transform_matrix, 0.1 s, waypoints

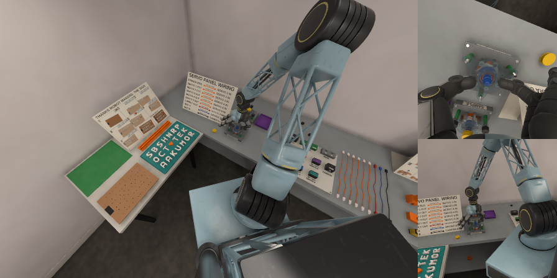R 588 -172 68, 1 0 -100, 54 84 0, 42, tips 0 -34 158, 30 124 157, 0 32 160, -30 124 157. Base. Camera 9 186 872, 54 -13 -83, -24 -97 0
matrix: -0.844 0.536 0.008 0.588 0.536 0.844 -0.003 -0.172 -0.009 0.002 -1.000 0.068; gripper: 0.042; thumb: 0.000 -0.034 0.158; index: 0.030 0.124 0.157; middle: 0.000 0.032 0.160; ring: -0.030 0.124 0.157
base: 0.000 0.000 0.000

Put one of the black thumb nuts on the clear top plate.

matrix: -0.844 0.536 0.008 0.587 0.536 0.844 -0.003 -0.172 -0.009 0.002 -1.000 0.125; gripper: 0.043; thumb: 0.000 -0.035 0.158
base: 0.000 0.000 0.001
